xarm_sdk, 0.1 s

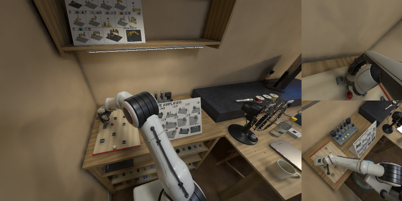R 700 356 859, 1 5 -100, 79 61 4, 30, tips 21 41 177, 34 93 178, 9 92 178, -14 57 94, -30 56 84. Base. Camera 26 134 1545, 77 -21 -61, -27 -96 0
arm.set_servo_cartesian([699.5, 355.9, 858.9, 177.9, -1.9, 127.7])
arm.set_gripper_position(190)
arm.move_thumb(21.2, 40.7, 176.6)
arm.move_index(33.6, 92.6, 178.2)
arm.move_middle(8.9, 92.4, 177.9)
arm.move_ring(-14.2, 56.9, 94.0)
arm.move_little(-30.0, 55.7, 84.4)
base.move(0.0, 0.0, 0.0)

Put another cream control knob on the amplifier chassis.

arm.set_servo_cartesian([700.0, 354.9, 853.6, 177.8, -1.9, 127.7])
arm.set_gripper_position(191)
arm.move_thumb(21.4, 40.5, 176.6)
arm.move_index(33.6, 93.0, 178.2)
arm.move_middle(8.9, 92.5, 177.9)
arm.move_ring(-14.3, 56.9, 94.0)
arm.move_little(-29.7, 55.8, 84.5)
base.move(-0.1, 0.0, 0.0)
